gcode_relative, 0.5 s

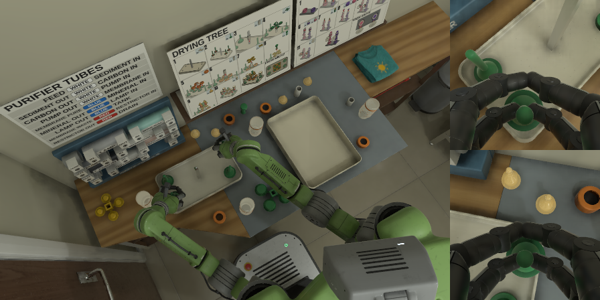R 634 28 126, 55 13 -82, 24 -97 1, 0, tips 18 -7 143, 18 3 141, -18 10 144, -18 -10 144. L 540 283 133, 41 -41 -82, -70 -71 0, 0, tips 18 6 143, 18 -3 141, -18 -11 145, -18 10 145. Base. Camera 213 228 1397, 29 -15 -95, -47 -88 -1

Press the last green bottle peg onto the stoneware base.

T1 G91 G1 X3.9 Y14.1 Z-19.8 A0.0 B0.1 C1.0 S0.0
T1 M100 (middle) 0.0 0.9 1.0
T1 M100 (ring) 0.0 -0.8 0.9
T2 G91 G1 X-1.1 Y2.1 Z-21.6
T2 M100 (thumb) 0.0 -0.9 0.0
T2 M100 (middle) 0.0 1.0 0.0
T2 M100 (ring) 0.0 0.0 -1.0
